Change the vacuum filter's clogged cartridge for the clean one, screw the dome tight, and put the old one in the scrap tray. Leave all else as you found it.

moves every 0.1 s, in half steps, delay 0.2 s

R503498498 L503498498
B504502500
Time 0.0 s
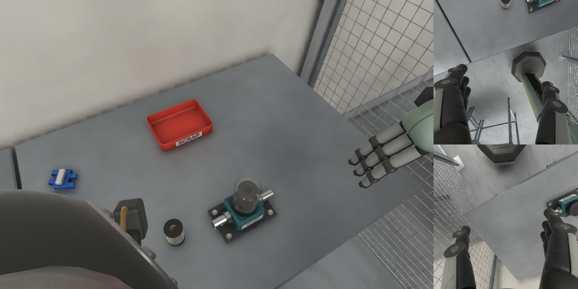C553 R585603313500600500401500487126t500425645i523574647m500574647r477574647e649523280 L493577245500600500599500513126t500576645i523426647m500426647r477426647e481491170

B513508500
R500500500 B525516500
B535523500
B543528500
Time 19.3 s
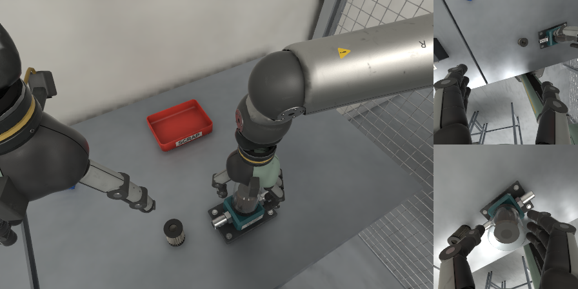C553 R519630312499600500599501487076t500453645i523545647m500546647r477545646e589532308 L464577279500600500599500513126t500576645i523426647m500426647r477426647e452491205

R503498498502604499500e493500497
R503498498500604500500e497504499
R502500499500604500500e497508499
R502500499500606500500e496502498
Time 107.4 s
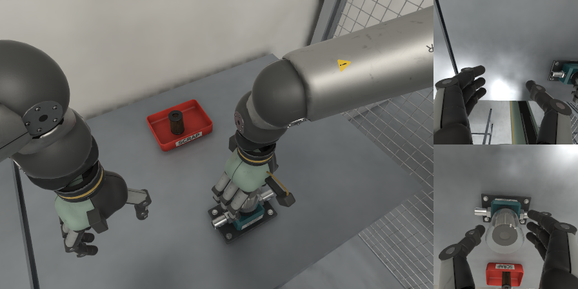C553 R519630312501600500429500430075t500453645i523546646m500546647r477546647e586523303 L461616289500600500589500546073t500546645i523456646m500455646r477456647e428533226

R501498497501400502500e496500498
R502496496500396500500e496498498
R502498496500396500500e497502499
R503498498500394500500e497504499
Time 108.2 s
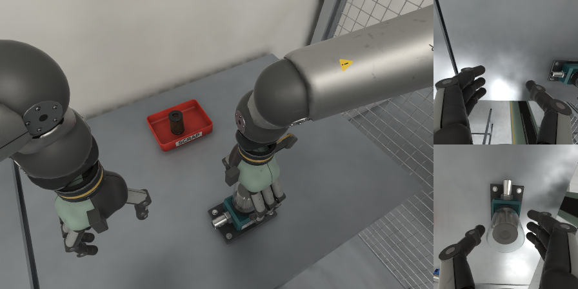C553 R519630312500600500570500428075t500453645i523546646m500546647r477546647e586522303 L461616289500600500589500546073t500546645i523456646m500455646r477456647e428533226

R502498499500400500500e497502499
R502496499501402502500e497502499
R503496498501404502500e500502500
R503498498500406500500e498504501
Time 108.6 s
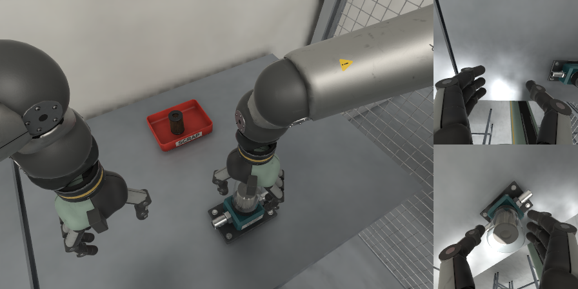C553 R519630312500600500600500496075t500453645i523546646m500546647r477546647e586521302 L461616289500600500589500546073t500546645i523456646m500455646r477456647e428533226

R503498498500410500500e495502499
R501500497500412500500e495504499
R501498497500414500500
R502496496500418500500e497502499
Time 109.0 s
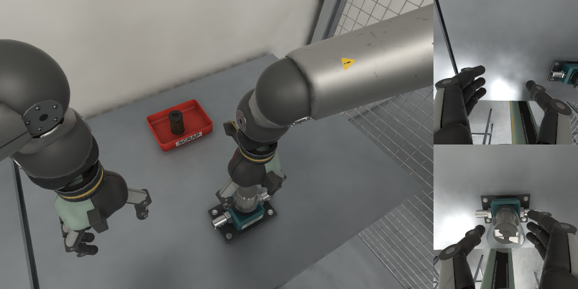C553 R519630312500600500579500561075t500453645i523546646m500546647r477546647e586521303 L461616289500600500589500546073t500546645i523456646m500455646r477456647e428533226

R503498498500424500500
R502498499500430500500
R502498499500434500500
R502498496500438500500
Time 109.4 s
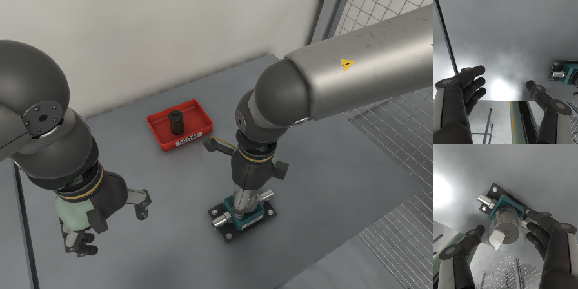C553 R519630312500600500531500595075t500453645i523546646m500546647r477546647e586521302 L461616289500600500589500546073t500546645i523456646m500455646r477456647e428533226

R503500498501446502500
R503498501501454502500
R503498501500474500500
hold
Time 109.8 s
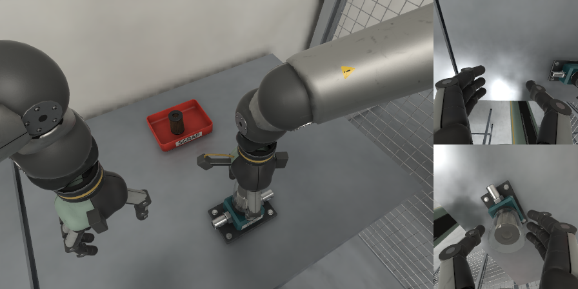C553 R519630312500600500486500599075t500453645i523546646m500546647r477546647e584517299 L460616289500600500589500546073t500546645i523456646m500455646r477456647e428533226

hold
R503498498500500500500t500502500i500498500m500498500r500498500
Rt500505500i500495500m500495500r500495500
Ri500495500m500495500r500495500
Rt500505500i500495500m500495500r500495500
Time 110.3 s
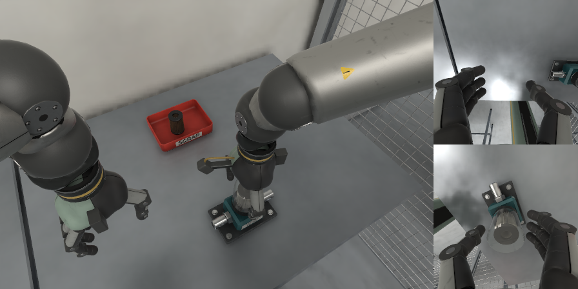C553 R519630312500600500479500598074t500454645i523545646m500545647r477545647e584516298 L461616289500600500589500546073t500546645i523456646m500455646r477456647e428533226

Rt500505500i500495500m500495500r500495500
Rt500505500i500495500m500495500r500495500
Rt500505500i500495500m500495500r500495500
Rt500505500i500495500m500495500r500495500
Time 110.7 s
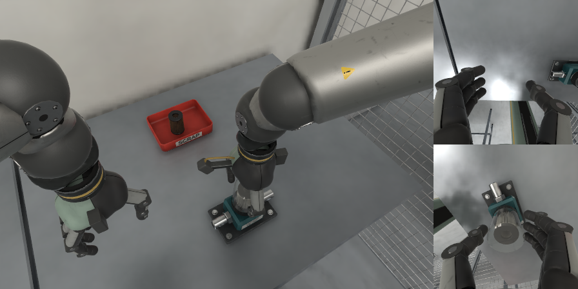C553 R519630312500600500479500598062t500459645i523539646m500539647r477539647e584516298 L461616289500600500589500546073t500546645i523456646m500455646r477456647e428533226

Rt500505500i500495500m500495500r500495500
Rt500505500i500495500m500501500r500495500
Rt500499500i500495500m500501500r500495500
Rt500499500i500495500r500495500
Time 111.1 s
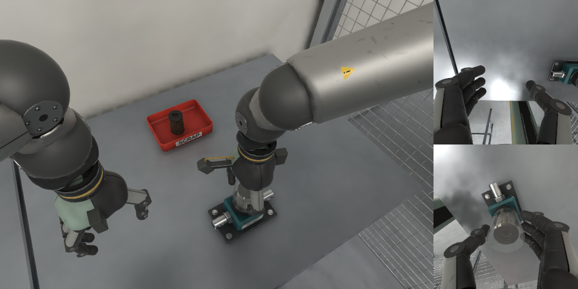C553 R519630313500600500479500598054t500463645i523533646m500535647r477533647e584516298 L461616289500600500589500546073t500546645i523456646m500455646r477456647e428533226

Ri500495500r500495500
Ri500495500r500495500
Ri500495500r500501500
R502500496500502500500t500501500i500501500r500499500
R502500496500516500500t500513498i500495499m500493499r500493498
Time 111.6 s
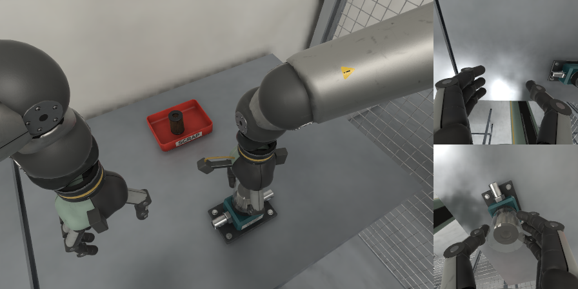C553 R519630313500600500479500598057t500462645i523527647m500537647r477528647e584516298 L461616289500600500589500546073t500546645i523456646m500455646r477456647e428533226

R502498496500534500500t500526494i500488497m500486498r500486497
R503498498500544500500t500533488i500483494m500482496r500481494
R503498498501548502500t500532489i500483495
R502498499501554502500t500533488i500481494m500481496r500479494
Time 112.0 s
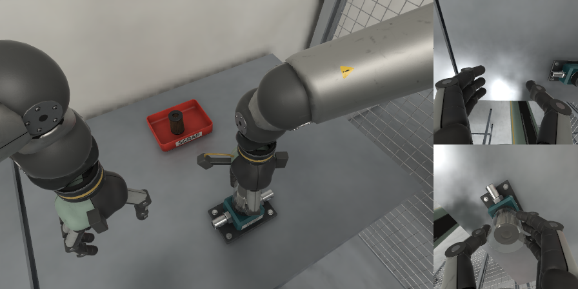C553 R519630312500600500496500600052t500466645i523526646m500535647r477528647e584517299 L461616289500600500589500546073t500546645i523456646m500455646r477456647e428533226

R502498499500556500500
R502498499500560500500
R502498499500564500500
R501498497500568500500
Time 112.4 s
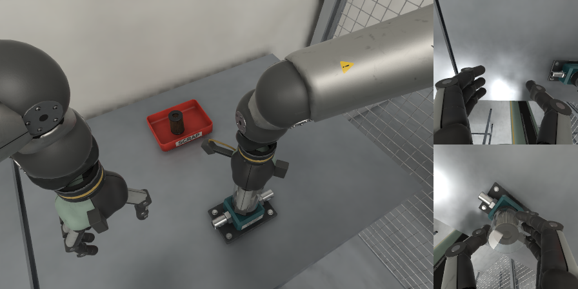C553 R519630312500600500536500593051t500466644i523525646m500535646r477527646e586520301 L461616289500600500589500546073t500546645i523456646m500455646r477456647e428533226

R501498497500570500500
R501498497501574502500
R502498499501576502500
R501498497500580500500
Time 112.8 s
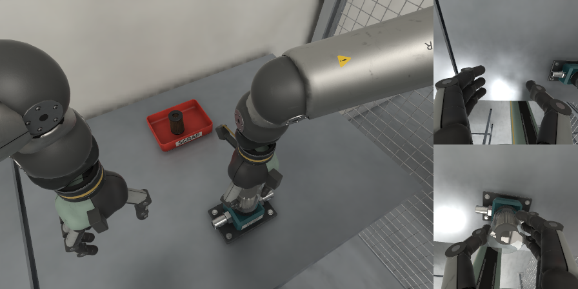C553 R519630312500600500577500564051t500466644i523525646m500535646r477527646e587524304 L461616289500600500589500546073t500546645i523456646m500455646r477456647e428533226

R502500496500582500500
R502500496500582500500
R502498496500582500500
R502498496500586500500
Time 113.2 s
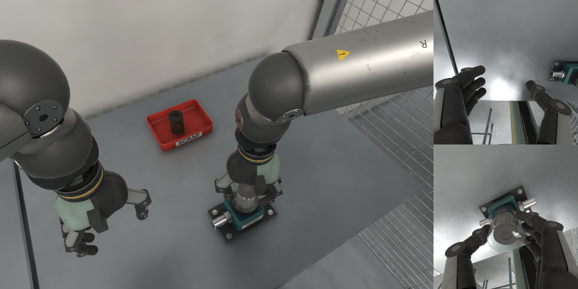C553 R519630313500600500600500509051t500466644i523525646m500535646r477527646e588530307 L461616289500600500589500546073t500546645i523456646m500455646r477456647e428533226

R502498496501588502500e499510503
R504498495501590502500e499500498
R503498493500590500500e496498498
R501498495500588500500e495502499
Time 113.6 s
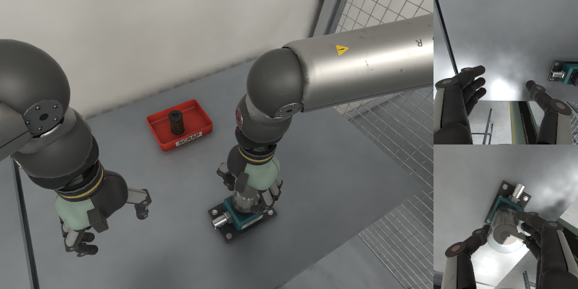C553 R519630313500600500584500446051t500466644i523525646m500535646r477527646e589534309 L461616290500600500589500546073t500546645i523456646m500455646r477456647e428533226

R502498496500592500500e493500497
R501498495500590500500e496502498
R501498495500590500500e493502497
R501498495500590500500e496502498
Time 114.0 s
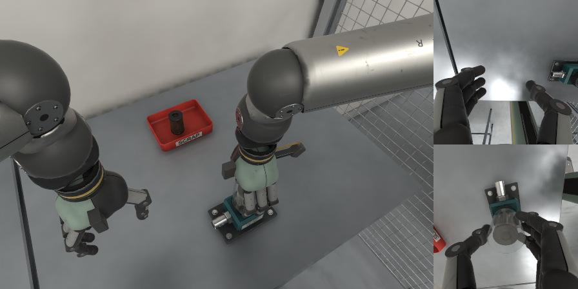C553 R519630313500600500532500405051t500466644i523525646m500534646r477527646e589534308 L461616289500600500589500546073t500546645i523456646m500455646r477456647e428533226

R501498495500588500500e496502498
R500498496500590500500e495502499
R500500496500586500500e495500499
R500500496501586502500
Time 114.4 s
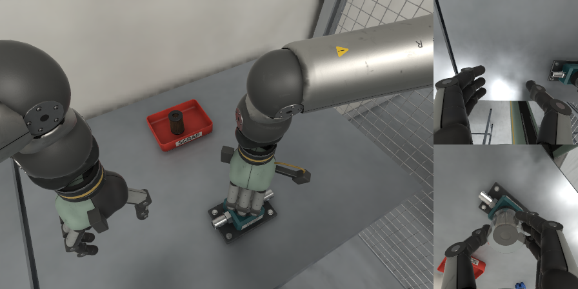C553 R519630313501600500465500406051t500466644i523525646m500534646r477527646e589534308 L461616289500600500589500546073t500546645i523456646m500455646r477456647e428533226

R500498496500586500500e495504496
R498498497500582500500e492500495
R498500497500582500500e492496495
R498500497500580500500i500483495r500481495
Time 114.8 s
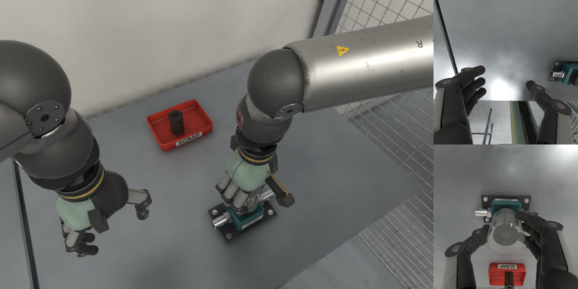C553 R519630313501600500416500446051t500466644i523525646m500534646r477526646e589534309 L461616289500600500589500546073t500546645i523456646m500455646r477456647e428533226

R500498496500578500500e495504499
R500500496500576500500e496500498
R501500497500572500500
R501500497500568500500e496500498
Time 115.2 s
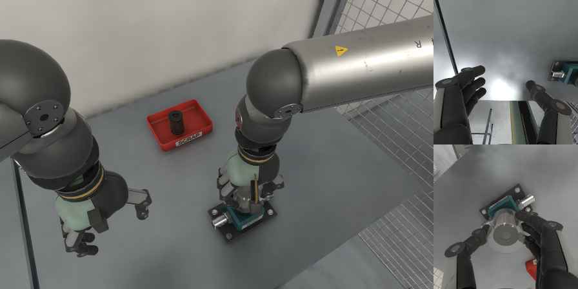C553 R519630312500600500400500503051t500465644i523525646m500534646r477526647e589534308 L461616289500600500589500546073t500546645i523456646m500455646r477456647e428533226

R501500497500564500500
R501500497500560500500e496508500
R501500497500560500500
R501500497500556500500
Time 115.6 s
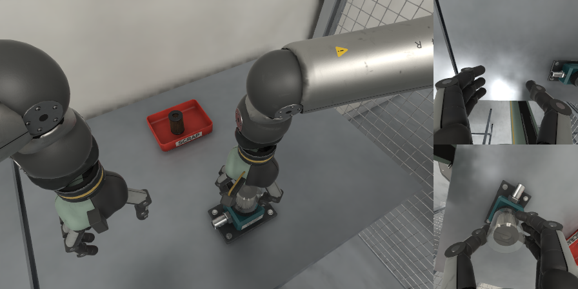C553 R519630312500600500414500551051t500465644i523525646m500534646r477526647e589534309 L461616289500600500589500546073t500546645i523456646m500455646r477456647e428533226

R501500497500552500500e497506499
R501500497500546500500e495494496
R501500497500538500500
R502500499498522501500
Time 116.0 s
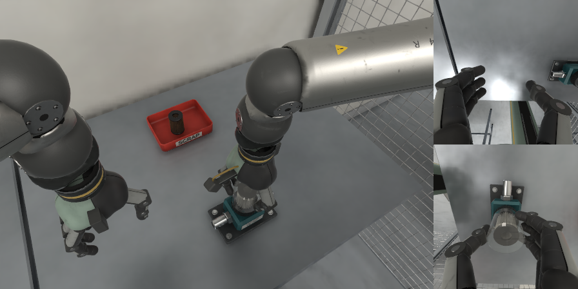C553 R519630312500600500442500581051t500465644i523525646m500534646r477526647e589536309 L461616289500600500589500546073t500546645i523456646m500455646r477456647e428533226

R502500499498508501500
hold
hold
R501500497500500500500t500526492i500487496m500486497r500486496
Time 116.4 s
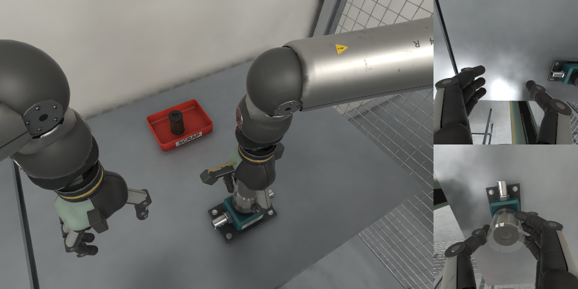C553 R519630313500600500454500589051t500465644i523525646m500534646r477526647e590536309 L461616289500600500589500546073t500546645i523456646m500455646r477456647e428532226

Rt500509498i500496499m500495499r500495499
Rt500499500i500501500m500501500r500501500
hold
Ri500501500m500501500
Rt500500499i500501500m500501500r500501500
R503500498t500498500i500503500m500503500r500503500
Rt500494500i500510500m500506500r500509500
Rt500489500i500516500m500509500r500516499
Rt500489500i500516500m500510500r500515499
